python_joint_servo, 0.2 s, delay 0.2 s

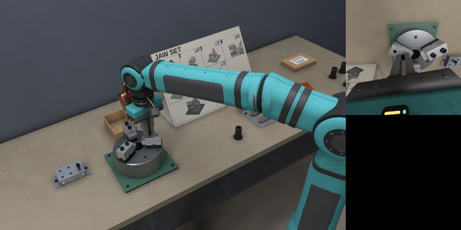R joints -10 -7 103 0 84 17, 579 90 148, 0 0 -100, 13 99 0, 11. Camera -68 611 858, 56 -55 -62, -74 -67 -7
arm.servo_j([-0.173, -0.120, 1.795, -0.002, 1.463, 0.301])
arm.gripper.move(0.011)

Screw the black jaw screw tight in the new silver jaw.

arm.servo_j([-0.173, -0.118, 1.795, -0.002, 1.465, 1.318])
arm.gripper.move(0.000)
